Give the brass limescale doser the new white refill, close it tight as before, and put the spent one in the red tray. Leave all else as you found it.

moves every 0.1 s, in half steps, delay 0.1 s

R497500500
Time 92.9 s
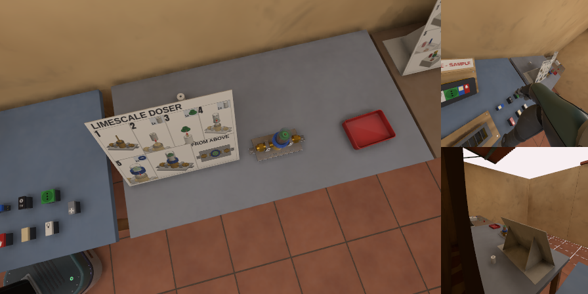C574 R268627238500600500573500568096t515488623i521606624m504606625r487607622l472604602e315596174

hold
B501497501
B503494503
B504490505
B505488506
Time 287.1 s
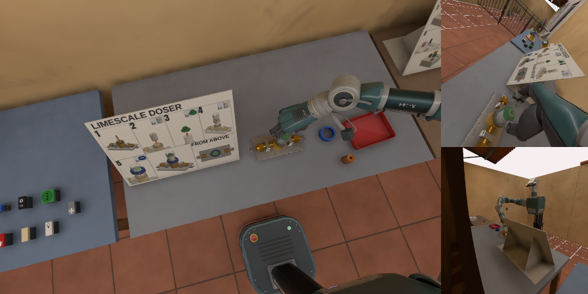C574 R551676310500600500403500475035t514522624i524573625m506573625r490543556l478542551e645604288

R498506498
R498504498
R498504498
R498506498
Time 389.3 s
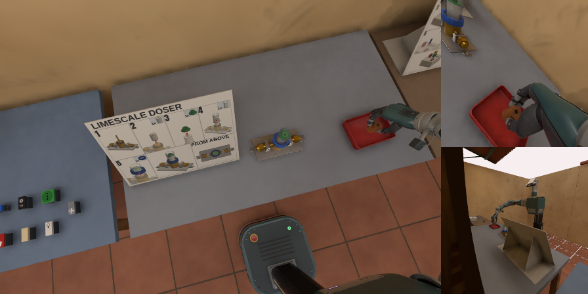C574 R637691321500600499444500583022t515528624i524564625m506566625r490543556l478542551e695617237

R498526500
R496520497
hold
hold
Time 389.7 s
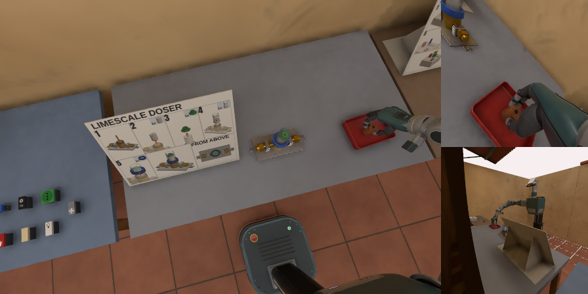C574 R637697322500600500444500583022t515528624i524564625m506566625r490543556l478542551e694617239

hold
hold
R498502498
R498506498
R499506496
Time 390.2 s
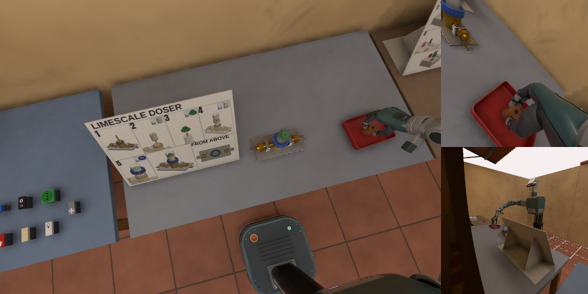C574 R638697322500600500444500583022t515528624i524564625m506566625r490543556l478542551e694617239

R499504496
R499502496
R496502497
hold
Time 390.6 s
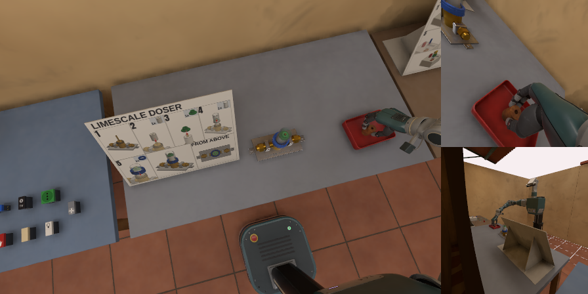C574 R638699321500600500444500583022t515528624i524564625m506566625r490543556l478542551e694617240

R498500498
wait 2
Rt500508498i499496499m500496499
Rt500499500i500499500m500499500
Ri500501500m500501500
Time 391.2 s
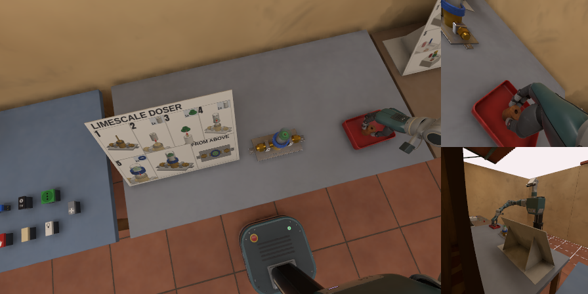C574 R637699321500600500444500583023t515527624i524565625m506566625r490543556l478542551e694617240

Rt500499500i500502500m500502500
Rt500499500i500503500m500502500
Rt500498500i500503500m500503500
Rt500494500i500506500m500506500r500498504l500499503
Rt500495500m500504500
